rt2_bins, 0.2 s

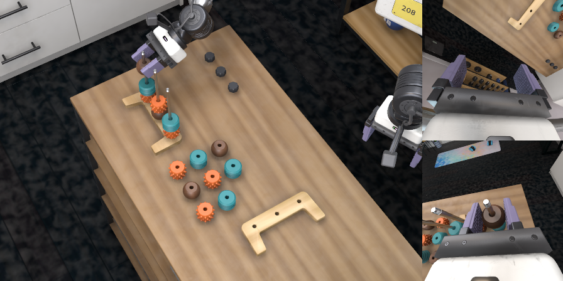R 510 -562 163, 82 -38 -42, -42 -91 0, 42. L 508 89 385, 0 0 -100, 0 -100 0, 94. Camera 1292 206 1516, -44 -31 -85, -58 81 0

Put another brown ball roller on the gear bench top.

0 128 128 165 128 128 128 179 128 128 128 128 128 128 0
